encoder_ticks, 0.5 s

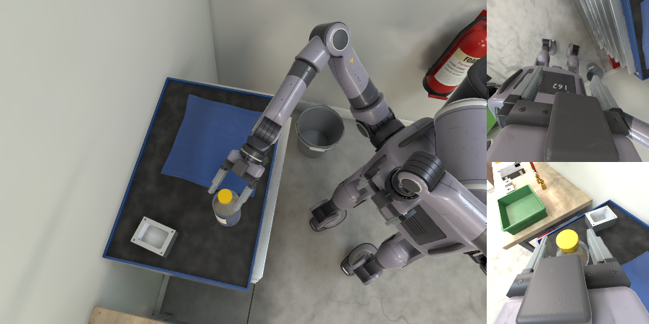R joints -16 137 14 108 117 -8 16, 564 -285 206, 83 33 -44, 36 -93 -1, 72. L joints 152 -3 -99 70 -28 100 -105, 274 -55 293, 0 0 -100, 0 -100 0, 94. Torso joints 352. Camera 655 -55 1070, -20 -31 -93, -84 54 0
1861,3602,2211,3276,3379,1960,2233,72,3776,2008,927,2848,1732,3190,853,94,352

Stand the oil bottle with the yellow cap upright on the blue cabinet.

1861,3602,2211,3276,3379,1960,2233,27,3776,2008,927,2847,1732,3191,853,94,352
